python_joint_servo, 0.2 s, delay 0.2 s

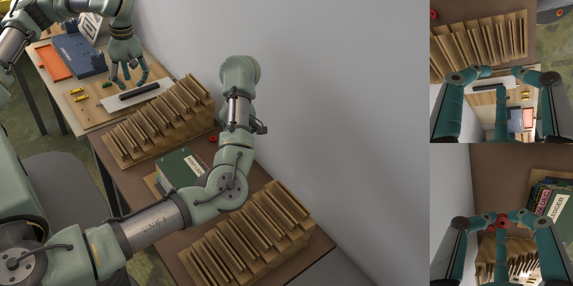R joints 84 7 -60 64 123 -142 -48, 612 -44 159, 7 1 -100, -90 43 -6, 20, tips 0 -16 146, 17 10 146, -16 9 146. L joints 106 50 -82 108 155 -133 129, 447 257 233, 0 0 -100, -94 -33 0, 36, tips 0 26 146, 23 -13 146, -22 -13 147. Torso joints 280. Base. Camera 137 -542 870, 43 53 -73, 81 -58 5
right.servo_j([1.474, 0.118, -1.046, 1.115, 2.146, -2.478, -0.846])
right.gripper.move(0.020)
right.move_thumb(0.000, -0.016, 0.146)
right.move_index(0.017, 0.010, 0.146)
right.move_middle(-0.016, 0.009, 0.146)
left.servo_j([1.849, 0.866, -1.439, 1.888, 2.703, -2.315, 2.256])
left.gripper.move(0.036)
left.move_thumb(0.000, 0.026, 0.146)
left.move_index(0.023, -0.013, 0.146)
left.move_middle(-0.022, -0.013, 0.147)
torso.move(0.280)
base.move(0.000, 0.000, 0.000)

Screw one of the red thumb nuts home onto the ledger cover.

right.servo_j([1.467, 0.076, -1.093, 1.252, 2.263, -2.518, -1.646])
right.gripper.move(0.005)
right.move_thumb(0.000, -0.003, 0.140)
right.move_index(0.001, 0.000, 0.137)
right.move_middle(0.001, 0.000, 0.137)
left.servo_j([1.846, 0.866, -1.438, 1.890, 2.700, -2.314, 2.256])
torso.move(0.281)
